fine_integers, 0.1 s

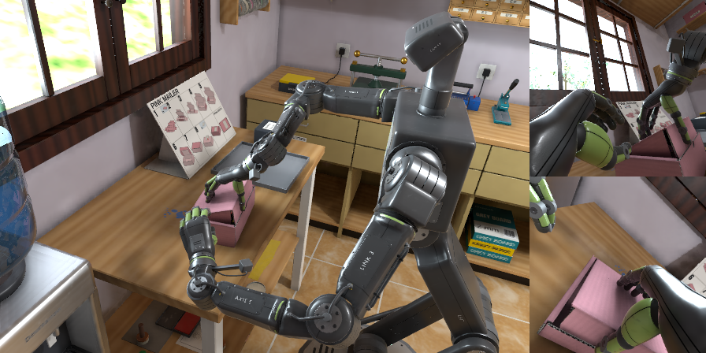R 519 49 920, 10 3 -99, 99 6 10, 91, tips 15 -5 125, 21 100 126, 4 102 125, -13 96 122, -28 96 107. L 509 197 956, 22 -90 -37, -46 23 -86, 28, tips 15 -25 124, 21 -68 125, 4 -68 125, -13 -69 122, -28 -71 109. Base. Camera 141 1022 1644, 22 -83 -52, -96 -29 5
51949,4894,91971,21096,22529,1374,9071,1479,-497,12492,2115,9993,12557,432,10154,12484,-1252,9610,12163,-2782,9604,10659,50899,19718,95597,7992,-23977,17145,2783,1525,-2530,12400,2120,-6819,12531,388,-6807,12487,-1283,-6892,12162,-2776,-7069,10928,0,0,0

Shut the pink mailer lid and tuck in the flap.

51952,4826,91710,21171,22510,1215,9343,1485,-700,12403,2122,10082,12523,432,10084,12567,-1250,10046,12164,-2764,10062,10418,50956,19706,95557,7996,-23973,17140,2757,1508,-2526,12396,2115,-6784,12548,386,-6731,12509,-1287,-6903,12162,-2770,-7041,10889,0,2,0
